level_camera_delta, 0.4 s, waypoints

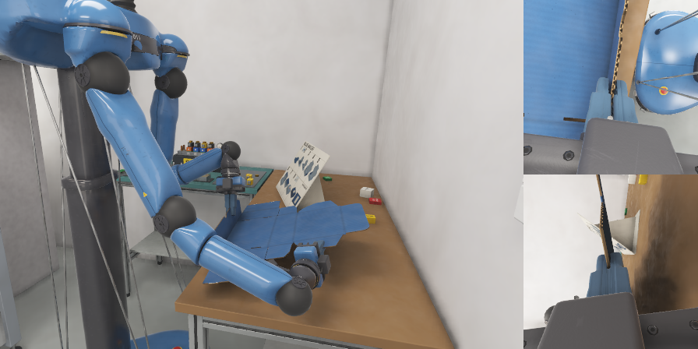R 165 393 769, 39 -4 92, 27 96 -7, 2. L -96 412 1041, 6 90 -44, -97 15 18, 7. Base. Camera 507, 1 25 97, 100 -3 0

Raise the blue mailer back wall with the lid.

R490476502499500483498 L503506499500501505494 B500500500
